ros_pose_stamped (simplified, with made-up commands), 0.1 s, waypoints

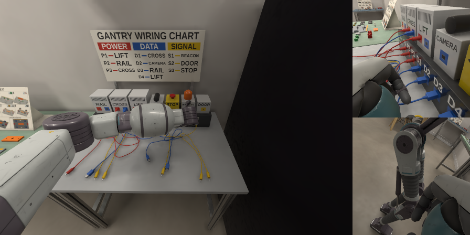R -23 -472 12, -4 0 -100, 2 100 0, 12, tips 24 36 133, 26 81 136, 8 54 93. L 801 60 88, 50 2 -86, -6 -100 -6, 10, tips 24 -36 133, 26 -81 135, 9 -53 91. Base. Head 0 37. Camera 203 -1 607, 80 0 -60, 0 -100 0
right_pose: {position: {x: -0.0233, y: -0.4718, z: 0.0117}, orientation: {x: -0.009, y: -1.000, z: -0.002, w: 0.018}}
right_gripper: {position: 0.0116}
right_thumb: {thumb_x: 0.0242, thumb_y: 0.0357, thumb_z: 0.1333}
right_index: {index_x: 0.0260, index_y: 0.0810, index_z: 0.1355}
right_middle: {middle_x: 0.0083, middle_y: 0.0545, middle_z: 0.0929}
left_pose: {position: {x: 0.8012, y: 0.0599, z: 0.0880}, orientation: {x: -0.965, y: 0.037, z: -0.260, w: 0.022}}
left_gripper: {position: 0.0105}
left_thumb: {thumb_x: 0.0242, thumb_y: -0.0360, thumb_z: 0.1330}
left_index: {index_x: 0.0259, index_y: -0.0806, index_z: 0.1349}
left_middle: {middle_x: 0.0087, middle_y: -0.0532, middle_z: 0.0910}
base: {forward: 0.0000, left: 0.0000, turn_left: 0.000}
head: {pan: 0.000, tilt: 0.647}

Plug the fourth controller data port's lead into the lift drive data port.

right_pose: {position: {x: -0.0238, y: -0.4710, z: 0.0120}, orientation: {x: -0.009, y: -1.000, z: -0.001, w: 0.019}}
right_gripper: {position: 0.0114}
right_thumb: {thumb_x: 0.0239, thumb_y: 0.0351, thumb_z: 0.1333}
right_index: {index_x: 0.0259, index_y: 0.0795, index_z: 0.1350}
right_middle: {middle_x: 0.0080, middle_y: 0.0546, middle_z: 0.0926}
left_pose: {position: {x: 0.7677, y: 0.0782, z: 0.1088}, orientation: {x: -0.953, y: 0.166, z: -0.253, w: -0.018}}
left_gripper: {position: 0.0136}
left_thumb: {thumb_x: 0.0238, thumb_y: -0.0343, thumb_z: 0.1334}
left_index: {index_x: 0.0253, index_y: -0.0819, index_z: 0.1352}
left_middle: {middle_x: 0.0087, middle_y: -0.0547, middle_z: 0.0931}
base: {forward: 0.0000, left: -0.0003, turn_left: 0.000}
head: {pan: -0.003, tilt: 0.647}
